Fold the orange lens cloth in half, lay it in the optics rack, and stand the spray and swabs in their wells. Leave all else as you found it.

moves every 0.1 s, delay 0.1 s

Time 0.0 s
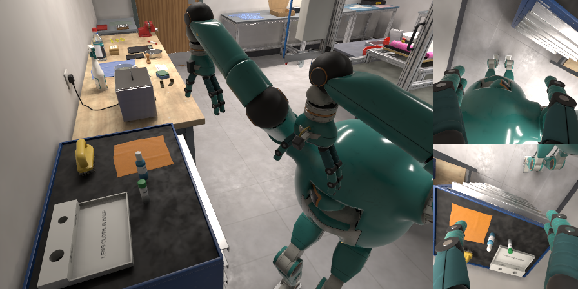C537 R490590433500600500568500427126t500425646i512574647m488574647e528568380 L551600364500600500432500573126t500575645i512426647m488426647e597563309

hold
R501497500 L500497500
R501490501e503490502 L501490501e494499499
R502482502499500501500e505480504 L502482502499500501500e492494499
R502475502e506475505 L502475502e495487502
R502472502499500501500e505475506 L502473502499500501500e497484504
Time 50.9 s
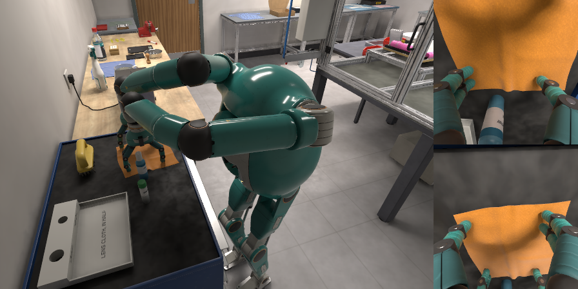C537 R423647461501600500594499534112t500434645i512565647m488563646e485563429 L436648428499600499594501533100t500559645i512441646m488442646e489586375

R503500501501500499500t500508500i500488500m500487500 L503499500t500492500i500513500m500513500
R503501501t500507500i500488500m500487500 L503500500500500501500t500494500i500513500m500513500
R503501501500500499500t500506500i500488500m500487500 L503500500t500495500i500513500m500513500
R503500501t500506500i500488500m500488500 L504501501t500494500i500512500m500512500
R502500501t500508500i500488500m500488500 L504501501t500492500i500512500m500512500
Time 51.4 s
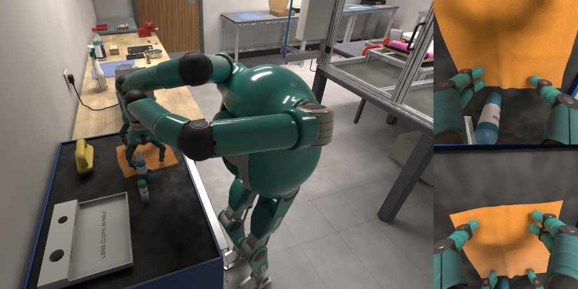C537 R425647462502600501594498534082t500447646i512547647m488544646e486563429 L438647428498600499594503533071t500549646i512460646m488460646e490585374

R502500501500500499500t500509500i500488500m500488500 Lt500491500i500512500m500512500
Rt500510500i500488500m500488500 L501500500t500489500i500511500m500511500
Rt500509500i500488500m500488500 Lt500488500i500504500m500504500
Rt500511500i500489500m500495500 Lt500488500i500504500m500504500
Rt500512500i500495500m500496500 Li500500501m500500501
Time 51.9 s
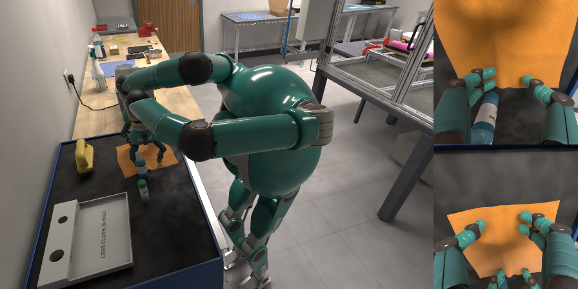C537 R425647462503600501594497534051t500460646i512529647m488526646e486563429 L439647429498600499594502533041t500534646i512476646m488476646e490585373

Rt500512500i500496500 Lt500493498i500508499m500508499
Rt500503499i500497499m500497499 Lt500497500i500502500m500502500
Rt500512496i500489497m500489497 Lt500493498i500505498m500505498
Rt500505500i500495500m500496500 Lt500499501i500502501m500502501
R500501500501500499500t500508501m500498501 L501501501499500501500t500497501i500502501m500502501
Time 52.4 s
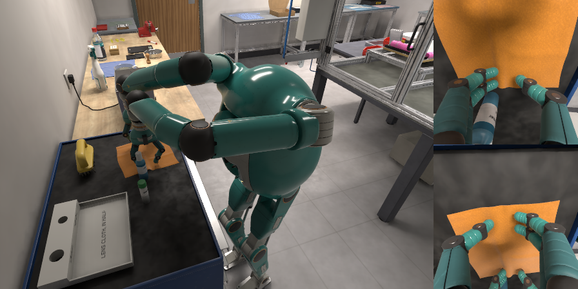C537 R425647462503600501594497534029t500474644i512520646m488520645e486563429 L439647429498600499594502533026t500524645i512480646m488480646e490585373

Rt500503500i500498500m500498500 L502502502499500502500t500498501i500501501m500501501
R500501499501500498500t500514495i500488496m500488496 L501502502499500502500t500498500i500502500m500502500
R500501499t500501500i500499500m500500501 L501502501499500502500t500491497i500507497m500507497
R499503500t500507498i500496499m500496499 L501503500t500498500i500500499m500500499
R500504501t500495503i500506502m500506502 L500504499i500498501m500498501
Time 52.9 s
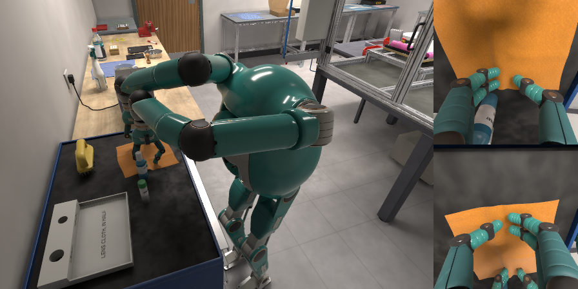C537 R426647462505600502594494534008t500486642i512511644m488511644e485564429 L440648429495600498594506533017t500519645i512484646m488484646e490585373

R500504500i500505502 L500504500
R500503500 L500504500
R500503500 L500504500t500502501
hold
R500502500500500499500t500497502
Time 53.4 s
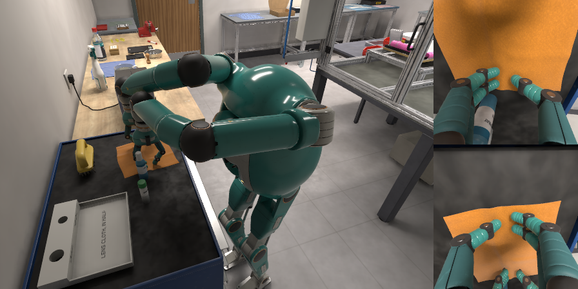C537 R425648462505600502594495534015t500484644i512516647m488517646e485564429 L440648429494600498594506533017t500517644i512482647m488482647e490585373

Rt500496502 Lt500504502
hold
R500503500t500498502i500499500m500498501 Lt500503501i500501499m500501499
Rt500502500i500496499m500498500 Lt500498500i500505499m500505499
Rt500507498i500492498m500494498 L500503500t500494498i500507498m500507498
Rt500509497i500491497m500492497 Lt500490497i500509497m500509497
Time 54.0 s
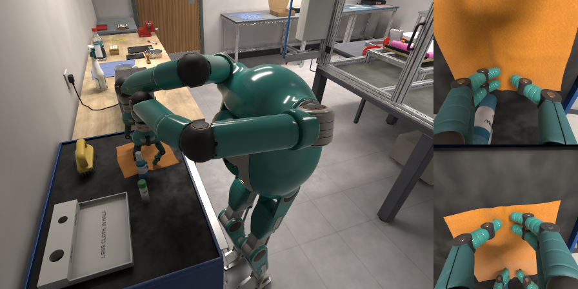C537 R425648462505600502594495534012t500486644i512515646m488516646e484564429 L440649429495600498594506533013t500515644i512485646m488485646e490586373

Rt500505498i500495498m500495498 Lt500493498
Rt500500501i500499500m500499500 Lt500498500i500503499m500503499
Rt500497502i500502501 Lt500502502i500500501m500500501
Rm500502501 Lt500503502i500499502
Rt500496502i500502501m500502501e499495502 Lt500504502i500498501m500498501
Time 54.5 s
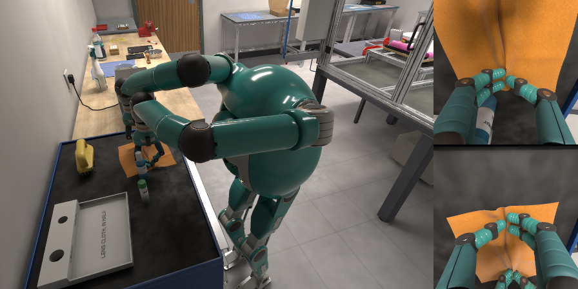C537 R426649462505600502594494534001t500492643i512509645m488511645e484564429 L440649429494600498594506533000t500508643i512491645m488491645e490586373

Rt500495503i500504502m500504502 Lt500505502i500497501m500497501
Rt500498501i500501500m500500501e499495502 Lt500506503i500496502m500497502
Rt500503499i500497499m500497499 Lt500506503
Rt500504498i500495498m500495498 Lt500506503i500498501m500499501
Rt500503499i500496499 L500502500t500506503
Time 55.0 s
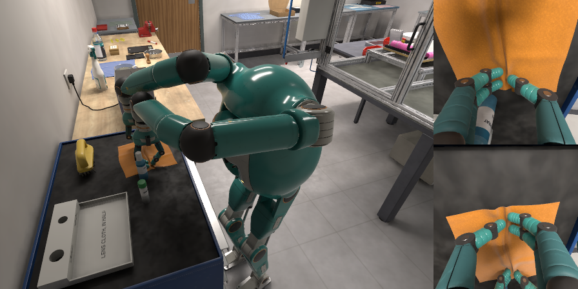C537 R426649462505600502594494534001t500492643i512510645m488511645e484562430 L440649429494600498594506533006t500511644i512488647m488488647e490586373

Rt500505498i500495498m500495498 Lt500501501i500502499m500502499
R500501500t500507497i500494498m500494498 Lt500496499i500505498m500505498
Lt500492497i500508497m500508497
Rt500505498i500496499 Li500507498
Rt500512494i500490496m500489496 Lt500491496i500508497m500508497
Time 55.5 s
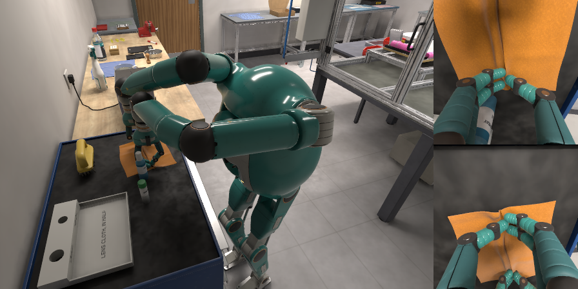C537 R426649462506600502594494534000t500496642i512505644m488507644e484562429 L440649429494600498594506533000t500506643i512493645m488493645e490586372

Rt500522486i500483491m500482491 Li500507498m500507498
Rt500522486i500483491m500481490 Lt500486493i500512495m500512495
Ri500484491m500483491 Lt500480487i500518491m500518491
Ri500486493 Lt500480486i500517490m500518490
Lt500480486
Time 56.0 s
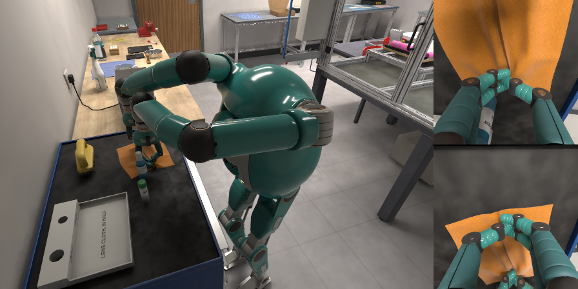C537 R426649462506600502594494534000t500504638i512499641m488501642e484562429 L440649429494600498594506533000t500500641i512500643m488499643e490586373

Rt500516489 Li500515491
Ri500486492m500485492
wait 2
R500499500t500517489 L500499500
R500497500 L500497500
R500495500t500517488m500484491 L500496500m500517491
R500495500i500485492 L500495500t500481487
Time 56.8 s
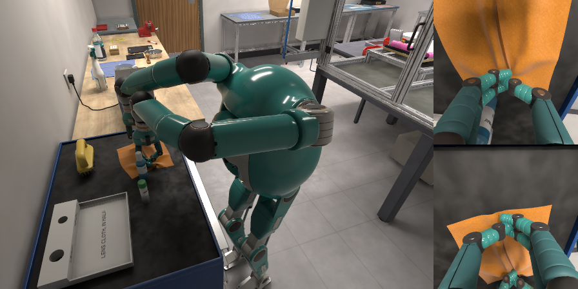C537 R426648462506600502594494534000t500504639i512499642m488501643e484562429 L440648429494600498594506533000t500499640i512501642m488500643e490585373

R500494500t500517488 L500494500
R500493500 L500493500i500515492
R500492500 L500492500
R500491500t500518487 L499491500t500481487m500516491
R500491500i500485491m500483491 L499491500i500516491
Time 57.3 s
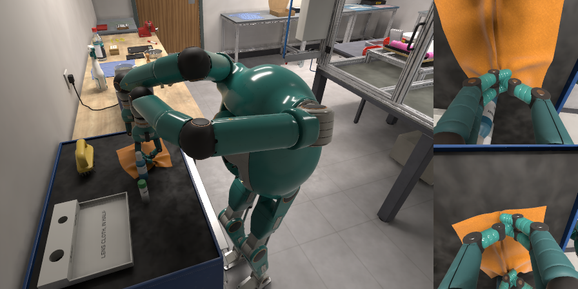C537 R426644462506600502594494534000t500504639i512498642m488501643e485560430 L440644429494600498594506533000t500498640i512501643m488502643e491583373

R500492500 L500492500
R499494500 L500493500
R499495500i500484491 L500495500
R500497500 L500497499m500515491
hold
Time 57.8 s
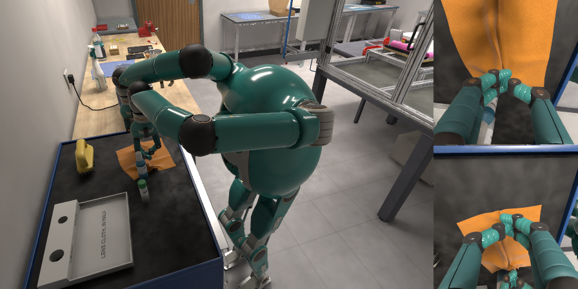C537 R425640462506600502594494534000t500504640i512498642m488500643e486559430 L440640429494600498594506533000t500498640i512501643m488503642e491581373

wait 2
Rt500512492i500489494m500489494
Rt500495504i500508504m500507504
Rt500459513i500534510m500540510
Rt500432509i500562507m500563505
Rt500433503i500567500
Rt500460494m500531496
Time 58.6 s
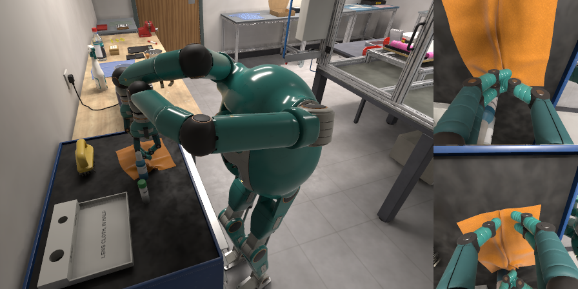C537 R425640462506600502594494534046t500469653i512529653m488534653e486558430 L440640429494600498594506533000t500498640i512501643m488503642e491581373

Rt500480494i500522494m500520494
Rt500493497
Rt500496499
Rt500497499m500503499
Rt500497499
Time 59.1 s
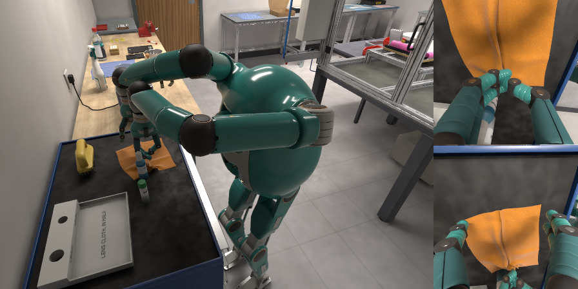C537 R425640462506600502594494534126t500428646i512574647m488573647e486558430 L440640429494600498594506533000t500498640i512501643m488503642e491581373

Lt500487492i500511495m500511494
Lt500503504i500493504m500491505
Lt500539512i500466510m500462511
Lt500564508i500439506m500441507
Lt500569502i500434500m500436501
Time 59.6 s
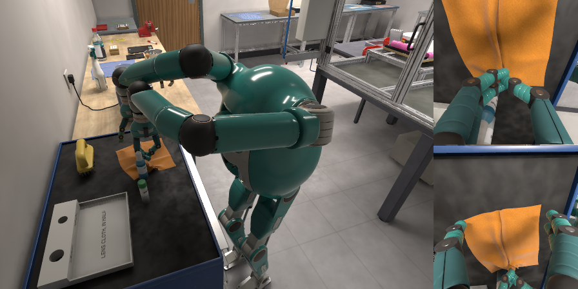C537 R425640462506600502594494534126t500425645i512574647m488574646e486558430 L440640429494600498594506533000t500504645i512493647m488494648e491581373

Lt500538495i500456494m500463496
Lt500519494i500479494m500476494
Lt500509497
Lt500506498
Lt500504499
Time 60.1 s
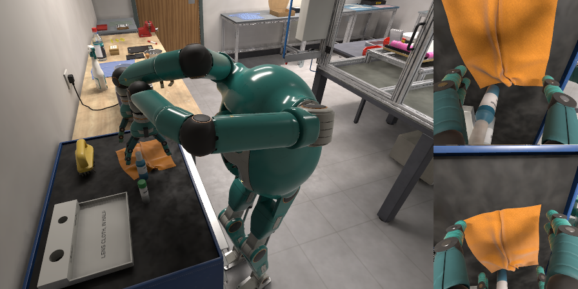C537 R425640462506600502594494534126t500425645i512574647m488574646e486558430 L440640429494600498594506533126t500572646i512427647m488429648e491581373

R500501499t500503501i500498501m500498501 L500501500t500498500i500501500m500501500
R499502499t500512504i500491503m500491503 L500502500t500487504i500509503m500509503
R499503498t500505500i500493500m500495500 L500503499t500493500i500505500m500507500
R499503498t500502499i500492499 L499504499501500499500t500498499m500507499
R499504498500500501500t500506498i500493498m500492498 L499504499t500494498i500507498m500507498
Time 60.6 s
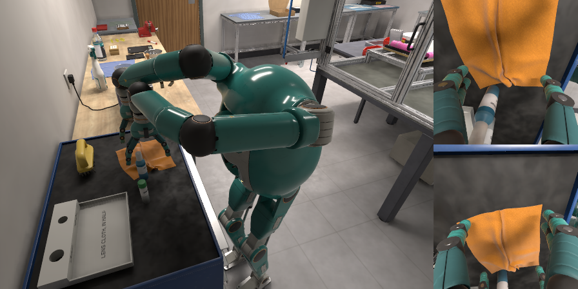C537 R425641462506600502594494534118t500433648i512567649m488568648e486559430 L440641429494600498594506533117t500567648i512432648m488433649e491581373

R499505498t500509499i500491499m500490499 L499505499t500492499i500509499m500508499
R499505498t500509499i500490499m500489499 L499505498t500492499i500510499m500510499
R498505498t500507500i500489500m500488500 L499505498500500499500t500493500i500511500m500511500
R498505497499500501500t500506500i500488500m500488500 L499505498t500494500i500512500m500511500
R499505497t500506500i500488500m500487500 L499505499t500494500i500512500m500512500
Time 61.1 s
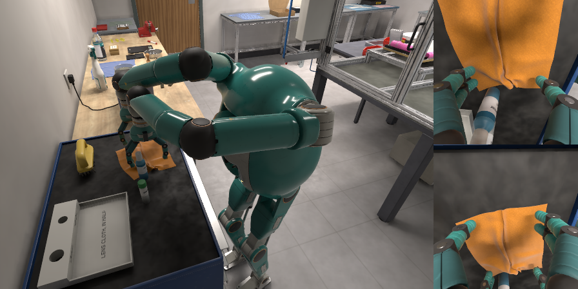C537 R425644461505600502594495534094t500442646i512553646m488554646e486561430 L439644428496600498594504533095t500558646i512445647m488447647e491583372

R499505498t500507500i500488500m500488500 L499505499t500493500i500512500m500511500
R499505498t500508500i500489500m500489500 L500505498501500499500t500492500i500512500m500511500
R499504498500500501500t500509500i500489500m500488500 L500504498t500492500i500512500m500512500
R499503498t500509500i500495500m500495500 L499503499t500491500i500505500m500505500
Rt500509500i500495500m500495500 L499502499t500491500i500505500m500505500
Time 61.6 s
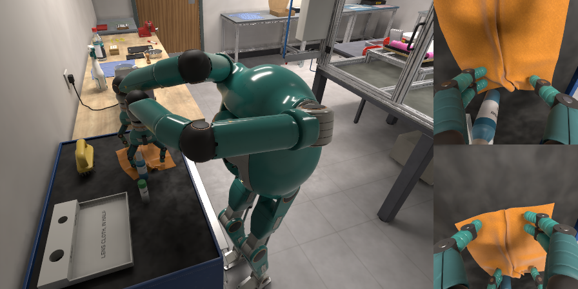C537 R424646459503600501594496534066t500453646i512536647m488536646e485562429 L439646427497600499594503533066t500547646i512463647m488464647e491585372

Rt500511500 Lt500491500i500504500m500503500
Rt500504499i500495499m500495499 Lt500497499m500504499
Rt500514497i500487497m500487497 Lt500486497i500513497m500513497
Rt500502500i500499500m500499500 Lt500497500i500501500m500501500
R500501500t500511498i500495499m500495499 L500501500t500489498i500507499m500507499
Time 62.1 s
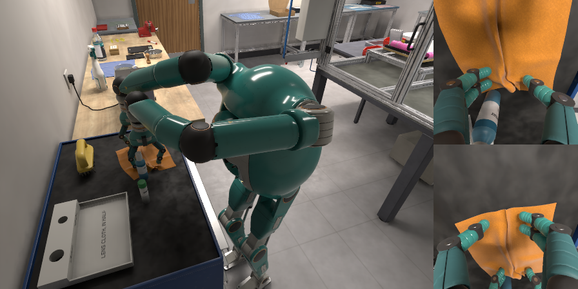C537 R424647459503600501594497534044t500466645i512527646m488527645e485562429 L439647427497600499594503533046t500535645i512471646m488472646e491585372

R500504500t500498501i500506501m500506501 L500503500t500501501i500495501m500494501
R499505500i500505501m500505501 L501504500500500499500t500502501
R499505500 L501505501
R499504500 L500504500
L500502500
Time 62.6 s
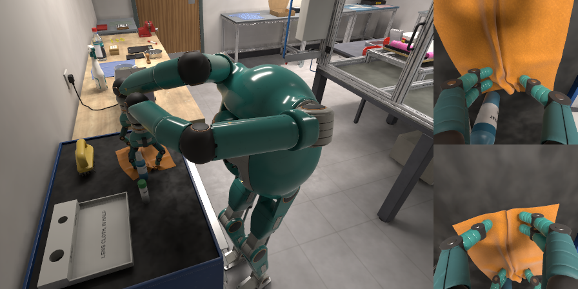C537 R423648459503600501594497534043t500470645i512530646m488530646e485563429 L439648427498600499594502533044t500531645i512470646m488470646e490586372

R500503500500500500500t500497501
Rt500499501 Lt500499500
Rt500503500i500497500m500497500 Lt500496499i500503500m500503500
Rt500506499i500494499m500495499 Lt500492498i500506499m500506499
R501503500t500508499i500493499m500493499 L500502500500500500500t500489498i500508499m500508499
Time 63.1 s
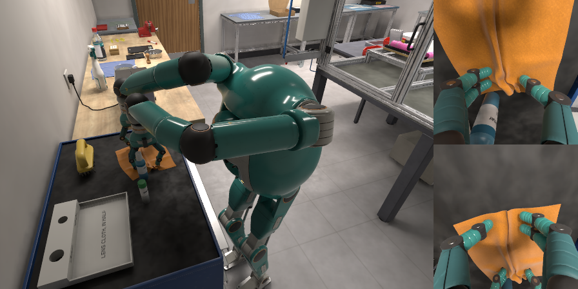C537 R423648459502600501594498534042t500471645i512530646m488530646e485563429 L439648427498600500594502533043t500530645i512470646m488469646e490586372

Rt500508499i500493499m500493499 Lt500490498i500508499m500508499
Ri500495499 Lt500493499i500507499m500506499
Ri500496500 Lt500497500i500504500m500504500
Ri500498500 L499500500t500501501i500501500m500501500
Rt500499501i500500501m500500501 Lt500506502i500496501m500497501
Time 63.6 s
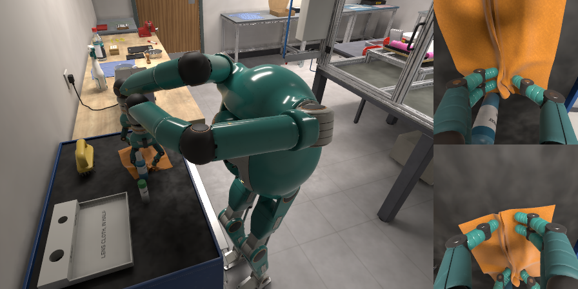C537 R423649459502600501594498534025t500480643i512521645m488522645e485563429 L439649427498600500594502533021t500518643i512480645m488479645e490587372

Lt500508502i500494501m500495501
Rt500498502i500501501 Lt500508502
Lt500507502i500497501m500497501
Rt500498501 Lt500503501
Rt500497501 Lt500497500i500503500m500502500
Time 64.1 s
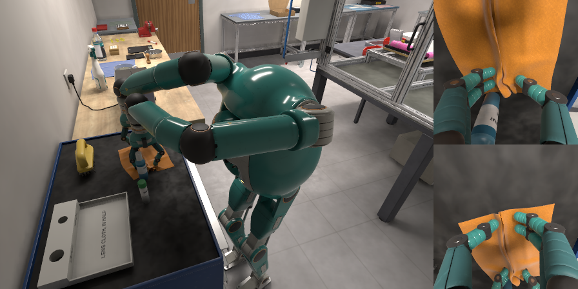C537 R423649459502600501594498534024t500480644i512521646m488522646e485563429 L439648427498600500594502534032t500525645i512475646m488475646e490587372

Rt500496501i500502500m500501500 L500502500t500492499i500506499m500506499
Rt500495501m500502500 Lt500490497i500508498m500508498
Rt500497501i500501500m500500501 Lt500490497i500508498m500508498
Rt500496502i500500501 Lt500495499i500505499m500505499
Rt500497501i500501500m500501500 Lt500499501i500502500m500502500
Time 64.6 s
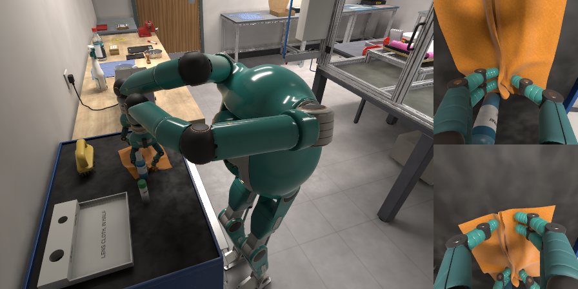C537 R423649459502600501594498534026t500479644i512522646m488523646e485563429 L439649427498600500594502533016t500515643i512482645m488482645e490587372

Rt500504500i500496500m500496499 Lt500502502i500500501m500500501
Rt500510497i500491498m500491497
Rt500513496i500489497m500489497 Lt500502501i500499501
L500501500t500502501
Rt500503500i500497500m500497500 Lm500499501
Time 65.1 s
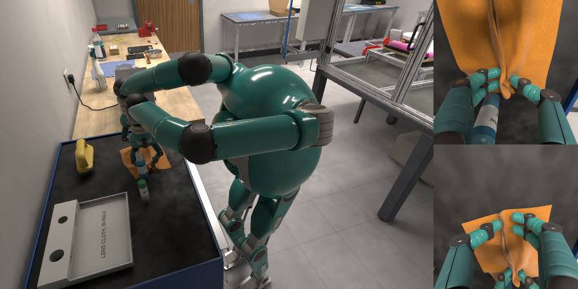C537 R423649459502600501594498534011t500487642i512515645m488515644e485563429 L439649427498600500594502533014t500514644i512484645m488483645e490587372

Rt500499502i500500501m500500501 Lt500503501
Rt500494503i500503502m500503502 Li500499501
Rt500493503i500504502m500504502 Lt500501501
Rt500492503i500505502m500504502 Lt500497500i500502500m500502500
R500502500t500493503m500504502 Lt500494498i500505498m500505498
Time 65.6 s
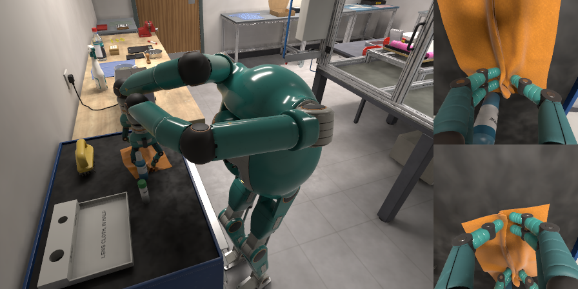C537 R423649459502600501594497534010t500487643i512514645m488514645e485563429 L439649427498600500594502533016t500516644i512483646m488483646e490587372

Rt500493503i500504502 Lt500494498
Rt500499501i500500501m500500501 Lt500493497i500506498m500506498
Rt500504499i500496499m500496499
Rt500508498i500493498m500493498
Rt500506498i500495498m500495498 Lt500499501m500501501
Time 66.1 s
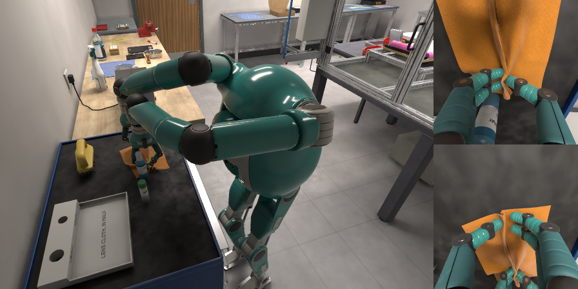C537 R423649459502600501594498534010t500487644i512514646m488514646e485563429 L439649427498600500594502533001t500508641i512490644m488489644e490587372

Rt500502500i500498500 Lt500502502i500500501m500499501
Rt500499501m500500501 Lt500503502i500499501
Rt500497501i500501501m500501501 Li500499501m500498501
Rt500497501 Lt500502501i500499501
Lt500503501i500498501m500498501
Rt500498502i500502501m500502501
Rt500498502 Lt500503501
Rt500497502 Lt500503502m500499501
Rt500498501i500501501m500500501 Lt500502501
R500503501t500502499i500498499m500497499 Lt500498500i500502500m500502500
Rt500506498i500495498m500495498 Lt500493497i500506498m500506498
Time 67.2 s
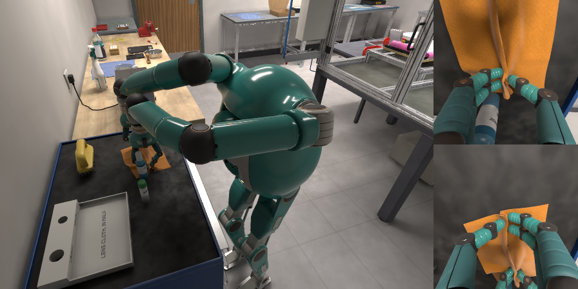C537 R423649459502600501594498534004t500490644i512512646m488511646e485563429 L439649427498600500594502534007t500511644i512488646m488488646e490587372

Rt500505499i500496499 Lt500492497i500507498m500506498
Rt500504499i500496499m500497499 Lm500505498
Rt500504498i500496499m500496499 Li500505499m500504499
Rt500505498i500495499 L500501500t500495499
Rm500496499 Lt500495498
Lm500504499
Lt500495498
Rt500503499i500497499m500497499
Rt500502499 Lt500496499m500503499
Ri500498500m500498500 Li500504499
Rt500501500 Lt500497499i500503499
Ri500499500m500499500 Lm500502499
Rt500502500i500498500m500498500
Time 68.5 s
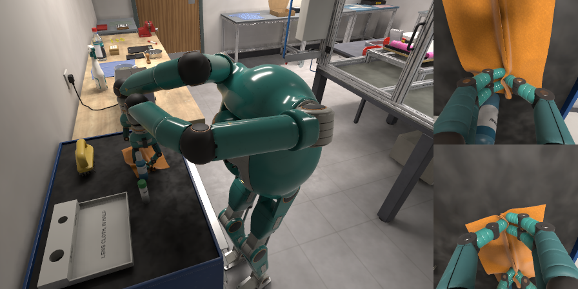C537 R423649459502600501594497534000t500494644i512508645m488507645e485563429 L439649427498600500594502533000t500507644i512492645m488492645e490587372

Rt500506498i500495499m500495499 Lt500494497i500506498m500505498
Ri500495498m500495498
Rt500507497i500494498m500494498
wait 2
R500502500 L499501500
R500501500 L500500500
R500500500 L500499500
R500498500 L500497500
R500496500 L500495500
R500495500 L500494500
R500494501 L500493500
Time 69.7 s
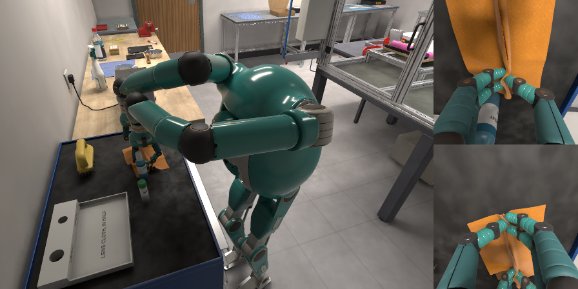C537 R423648459503600501594497534000t500494644i512507645m488507646e485563429 L439648427498600500594502533000t500507643i512492645m488492645e490586372

R500492500 L499492500
R500491500 L500492500
R500491500 L500491500
R500491500e501493503 L500491500
R499491500 L500491500
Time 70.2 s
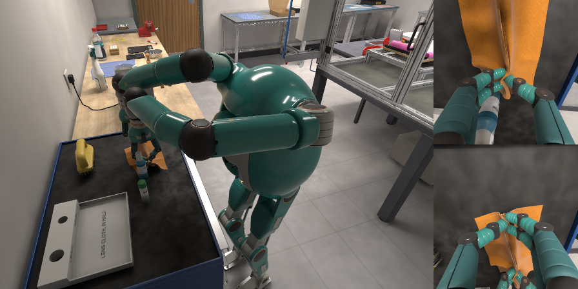C537 R424643459503600501594497534000t500494644i512507645m488506646e487561429 L439643427498600500594502533000t500507643i512492645m488492645e491584372

R499491500 L500491500
R500492500 L500492499
R500493500 L500492499
R500496500
L500499500
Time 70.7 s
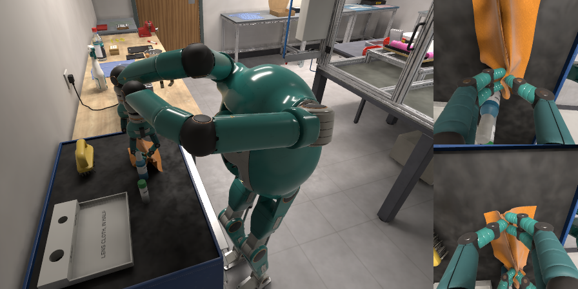C537 R423638459502600501594497534000t500494644i512507645m488507646e488558430 L439638427498600500594502533000t500507643i512492645m488492645e491581372

hold
hold
R500497501 L500497500
R501493501 L500493500
R501490502 L500491500
R501490502 L500490500
